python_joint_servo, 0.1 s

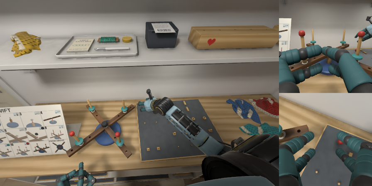R joints -2 28 -11 109 17 -54 106, 541 -256 142, 72 9 -68, 11 -99 -1, 39, tips 19 -28 131, 19 28 131, -19 28 131, -19 -28 131. L joints -51 20 -13 115 -2 37 95, 320 134 193, 89 -43 16, -43 -90 0, 0, tips 1 0 133, 19 -13 105, -19 -13 106, -19 13 105. Torso joints 823. Base. Head -24 46. Camera 125 -33 724, 64 -28 -72, -41 -91 0
right.servo_j([-0.038, 0.492, -0.197, 1.910, 0.290, -0.944, 1.843])
right.gripper.move(0.039)
right.move_thumb(0.019, -0.028, 0.131)
right.move_index(0.019, 0.028, 0.131)
right.move_middle(-0.019, 0.028, 0.131)
right.move_ring(-0.019, -0.028, 0.131)
left.servo_j([-0.885, 0.353, -0.225, 2.014, -0.039, 0.654, 1.651])
left.gripper.move(0.000)
left.move_thumb(0.001, 0.000, 0.133)
left.move_index(0.019, -0.013, 0.105)
left.move_middle(-0.019, -0.013, 0.106)
left.move_ring(-0.019, 0.013, 0.105)
torso.move(0.823)
base.move(0.000, 0.000, 0.000)
head.move(-0.420, 0.799)

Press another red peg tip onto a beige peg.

right.servo_j([0.035, 0.422, -0.184, 1.714, 0.197, -0.862, 1.888])
right.move_index(0.019, 0.027, 0.131)
right.move_middle(-0.019, 0.029, 0.131)
left.move_thumb(0.001, -0.001, 0.132)
left.move_ring(-0.019, 0.013, 0.106)
